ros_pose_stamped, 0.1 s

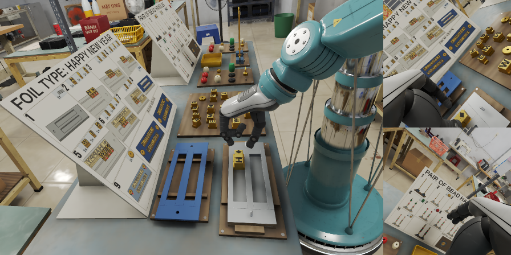R 464 -89 320, 0 0 -100, 100 0 0, 96, tips 15 -12 123, 21 106 124, 4 106 125. L 265 429 59, 3 0 -100, -99 -10 -3, 13, tips 15 -27 124, 15 -67 126, 6 -43 74. Base. Camera 170 821 379, 38 -73 -56, -92 -38 -13
right_pose: {position: {x: 0.4638, y: -0.0891, z: 0.3198}, orientation: {x: -0.707, y: -0.707, z: 0.000, w: 0.000}}
right_gripper: {position: 0.0960}
right_thumb: {thumb_x: 0.0150, thumb_y: -0.0119, thumb_z: 0.1231}
right_index: {index_x: 0.0212, index_y: 0.1056, index_z: 0.1243}
right_middle: {middle_x: 0.0040, middle_y: 0.1061, middle_z: 0.1253}
left_pose: {position: {x: 0.2655, y: 0.4292, z: 0.0590}, orientation: {x: -0.743, y: 0.669, z: -0.011, w: 0.011}}
left_gripper: {position: 0.0132}
left_thumb: {thumb_x: 0.0145, thumb_y: -0.0268, thumb_z: 0.1243}
left_index: {index_x: 0.0150, index_y: -0.0670, index_z: 0.1257}
left_middle: {middle_x: 0.0059, middle_y: -0.0432, middle_z: 0.0740}
base: {forward: 0.0000, left: 0.0000, turn_left: 0.000}

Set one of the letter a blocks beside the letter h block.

left_pose: {position: {x: 0.2681, y: 0.4088, z: 0.0600}, orientation: {x: -0.695, y: 0.719, z: -0.007, w: 0.009}}
left_gripper: {position: 0.0133}
left_thumb: {thumb_x: 0.0147, thumb_y: -0.0267, thumb_z: 0.1243}
left_index: {index_x: 0.0148, index_y: -0.0668, index_z: 0.1256}
left_middle: {middle_x: 0.0058, middle_y: -0.0433, middle_z: 0.0740}
base: {forward: -0.0002, left: -0.0001, turn_left: 0.000}
